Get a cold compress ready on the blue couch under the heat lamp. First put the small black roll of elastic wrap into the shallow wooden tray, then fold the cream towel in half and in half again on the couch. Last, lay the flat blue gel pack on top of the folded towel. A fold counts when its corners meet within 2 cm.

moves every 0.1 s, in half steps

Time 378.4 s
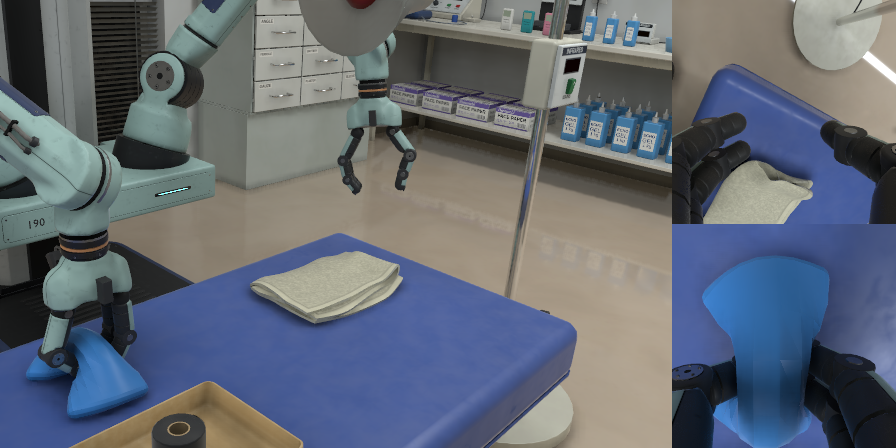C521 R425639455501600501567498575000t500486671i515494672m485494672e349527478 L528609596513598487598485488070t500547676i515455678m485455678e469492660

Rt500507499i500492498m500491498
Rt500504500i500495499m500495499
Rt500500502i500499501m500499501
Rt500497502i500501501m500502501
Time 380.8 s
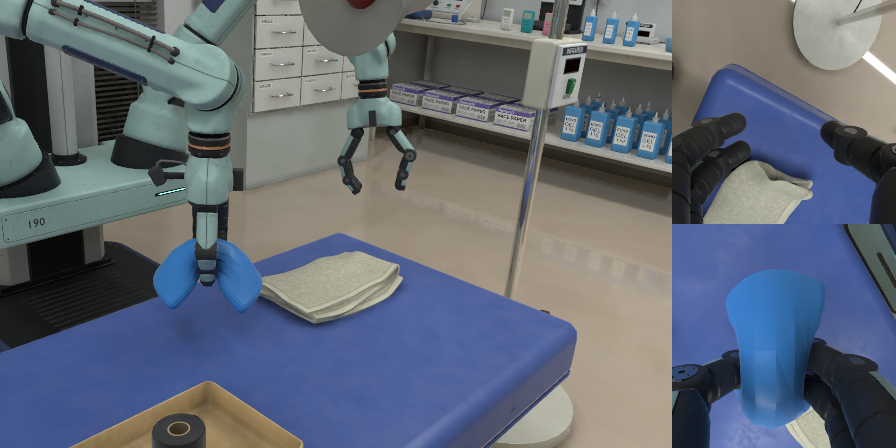C521 R459614494499600501484498599009t500472677i515503678m485504679e372519490 L528609596513598487598485488070t500547676i515455678m485455678e469492660

R576500589500450498500
R578500590500450498500
R578500590499450498500
R578500590499450498500
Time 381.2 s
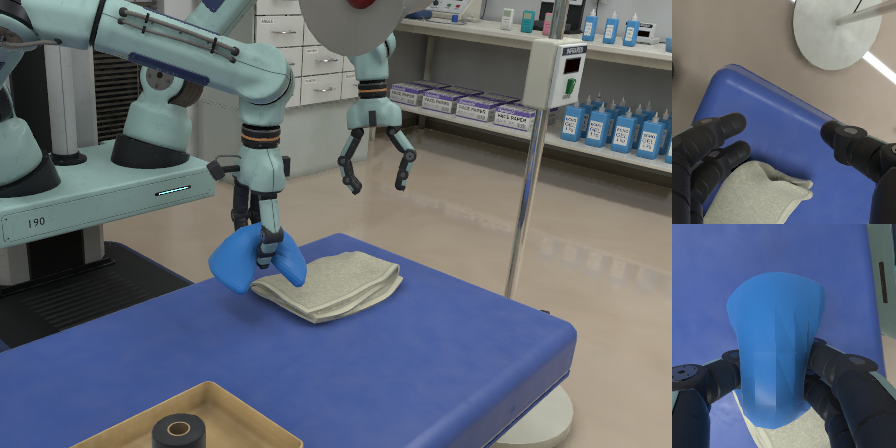C521 R476614512499600501450498587009t500472677i515503678m485504679e389524497 L528610596513598487598485488070t500547676i515455678m485455678e469492660

R577500588500452498500e576528550
R576500583500454498500e577534553
R574508566500466498500
R573514547499478498500
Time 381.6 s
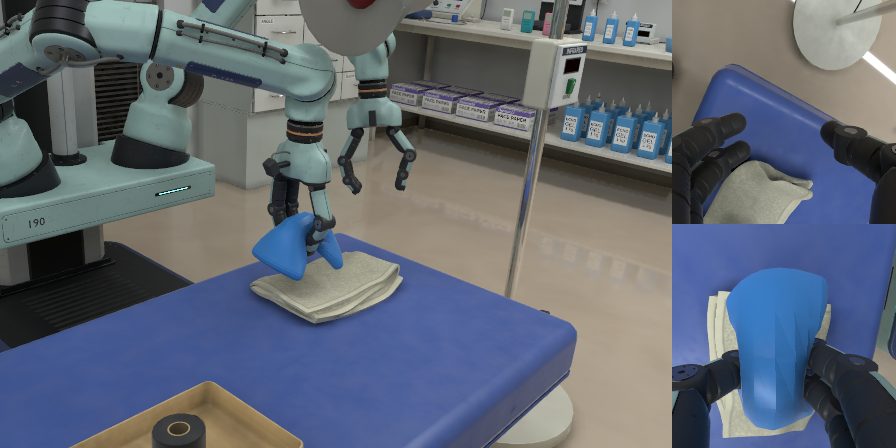C521 R492616527499600502427498569009t500472677i515503678m485504679e405531508 L528609596514598487598485488070t500547676i515455678m485455678e469492660

R569520528
R563520518
R539514508
hold
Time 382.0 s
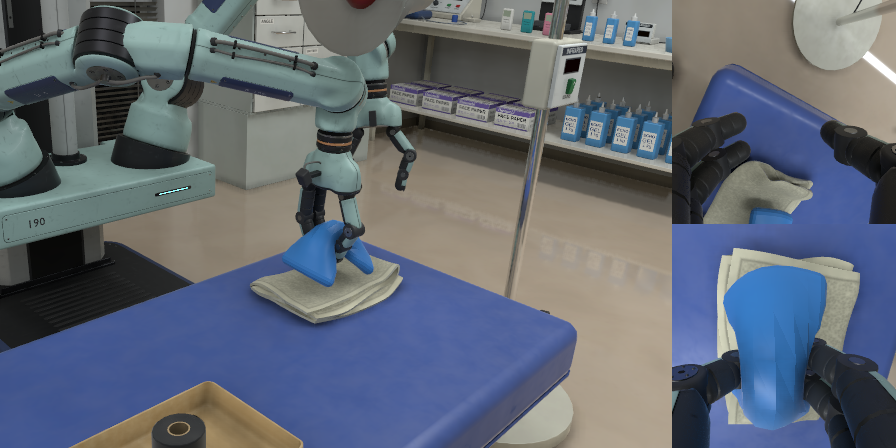C521 R502620531499600501426498567009t500472677i515503678m485504679e416538518 L528610596513598487598485488070t500547676i515455678m485455678e469492660

R500496498
hold
hold
hold
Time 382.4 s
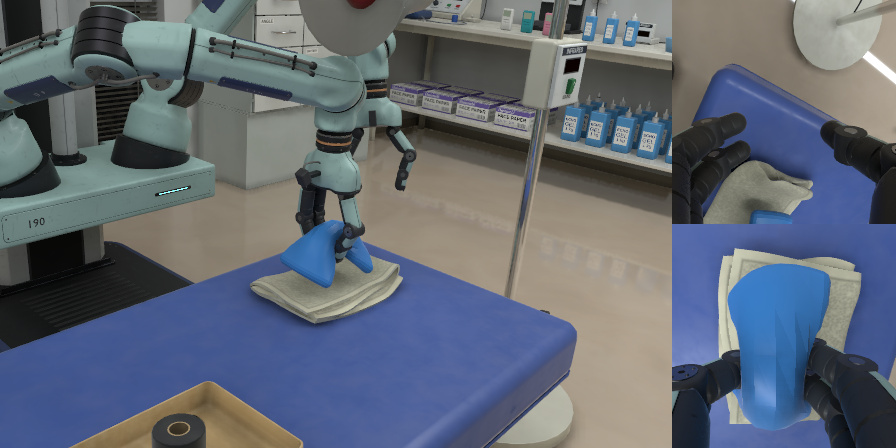C521 R502619531499600501426499567009t500472677i515503678m485504679e415538518 L528610596513598487598485488070t500547676i515455678m485455678e469492660

hold
hold
hold
hold
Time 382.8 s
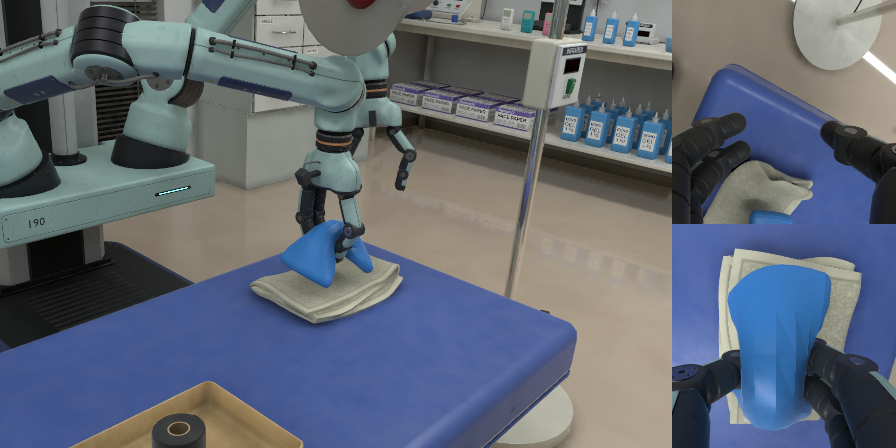C521 R502619531499600501426499567009t500472677i515503678m485504679e415538518 L528610596513598487598485488070t500547676i515455678m485455678e469492660

hold
hold
hold
hold
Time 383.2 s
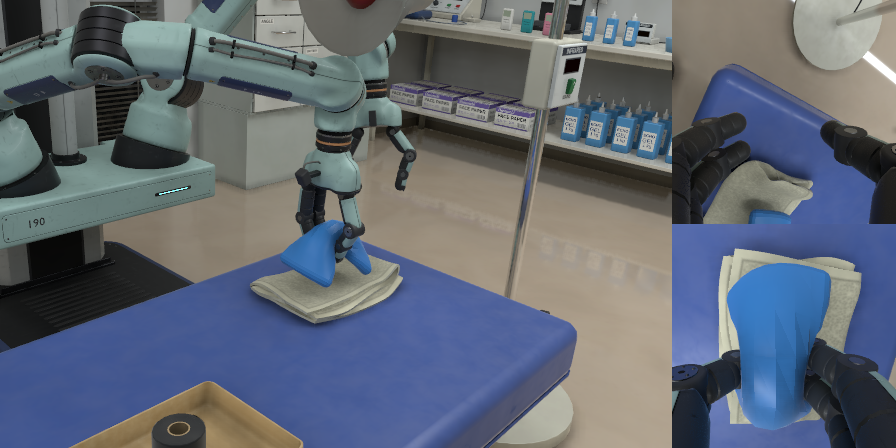C521 R502619531499600501426499567009t500472677i515503678m485504679e415538518 L528610596513598487598485488070t500547676i515455678m485455678e469492660

hold
hold
hold
hold
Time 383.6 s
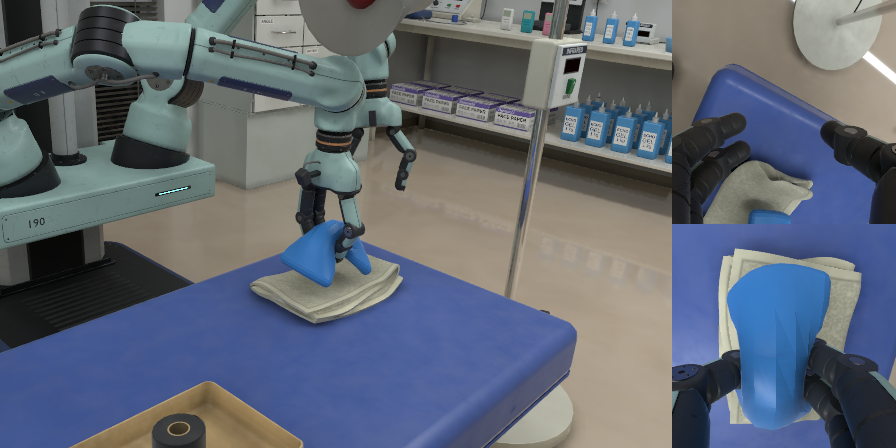C521 R502619531499600501426499567009t500472677i515503678m485504679e415538518 L528610596513598487598485488070t500547676i515455678m485455678e469492660

hold
hold
hold
hold
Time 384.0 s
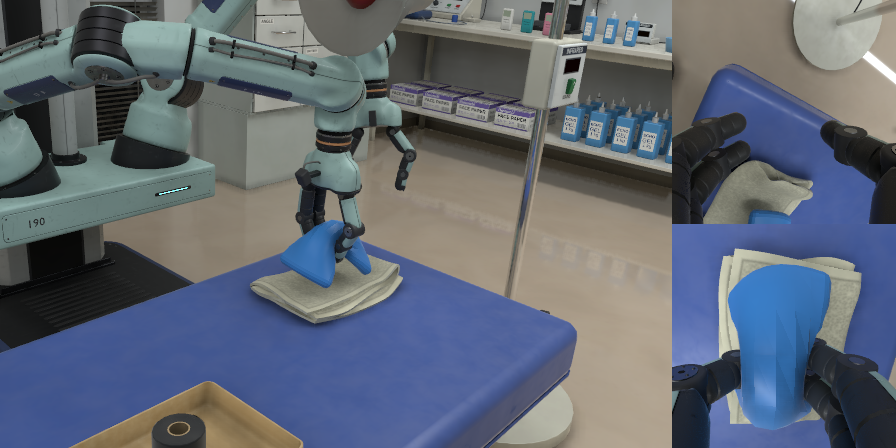C521 R502619531499600501426499567009t500472677i515503678m485504679e415538518 L528610596513598487598485488070t500547676i515455678m485455678e469492660

hold
hold
hold
hold
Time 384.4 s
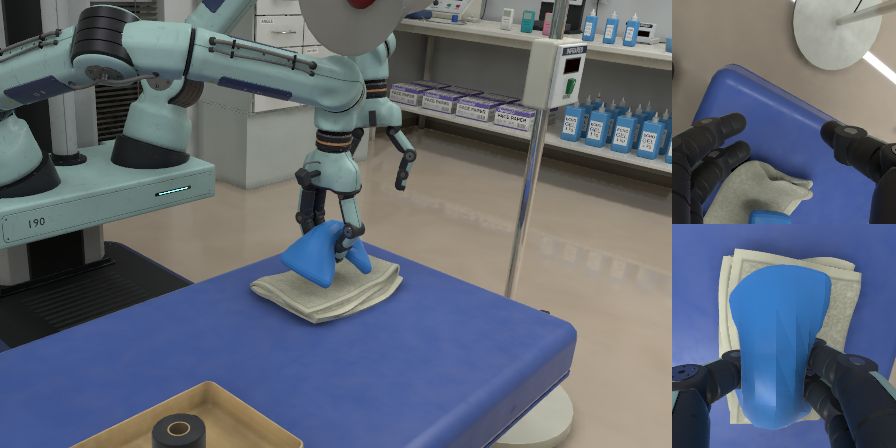C521 R502619531499600501426499567009t500472677i515503678m485504679e415538518 L528610596513598487598485488070t500547676i515455678m485455678e469492660

hold
hold
hold
hold
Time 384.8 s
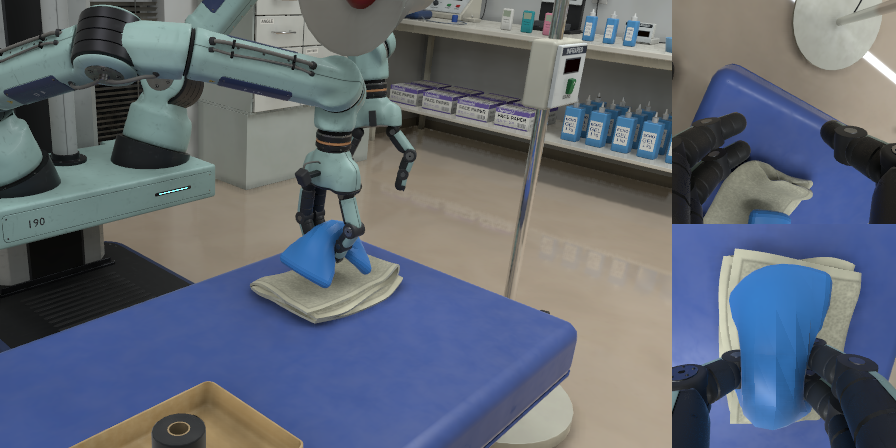C521 R502619531499600501426499567009t500472677i515503678m485504679e415538518 L528610596513598487598485488070t500547676i515455678m485455678e469492660

hold
hold
hold
hold
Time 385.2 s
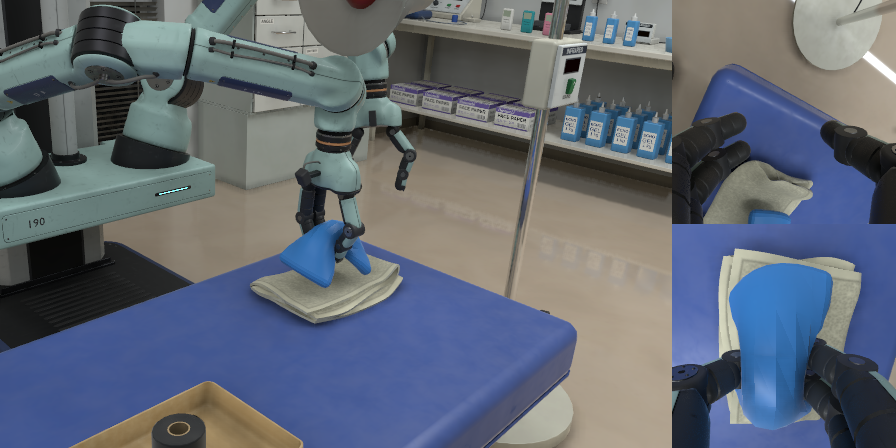C521 R502619531499600501426499567009t500472677i515503678m485504679e415538518 L528610596513598487598485488070t500547676i515455678m485455678e469492660

hold
hold
R500508500
R500522500
R500530500
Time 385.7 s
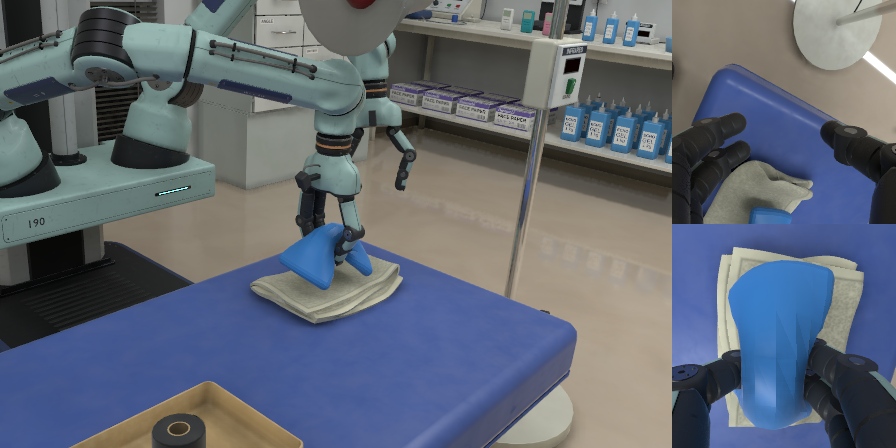C521 R502622531499600501426499567009t500472677i515503678m485504679e416539518 L528610596513598487598485488070t500547676i515455678m485455678e469492660

R500528500
R500528500
R500526500
R498516500
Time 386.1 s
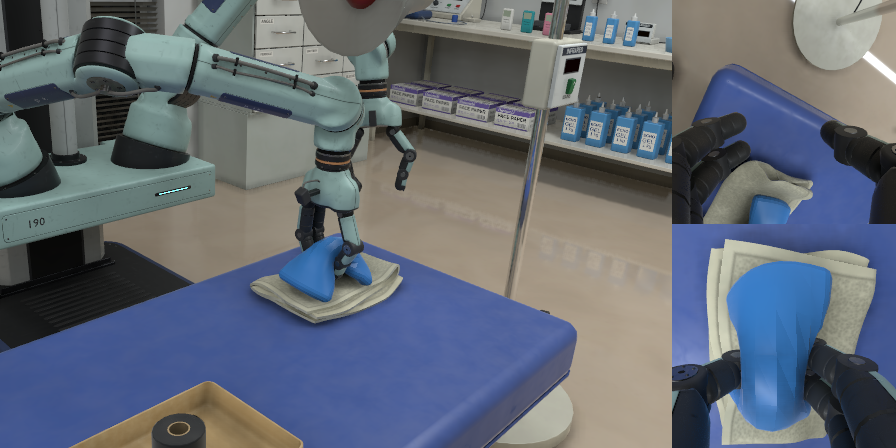C521 R503628531499600501426499567009t500472677i515503678m485504679e417542517 L528610596513598487598485488070t500547676i515455678m485455678e469492660

hold
hold
hold
hold
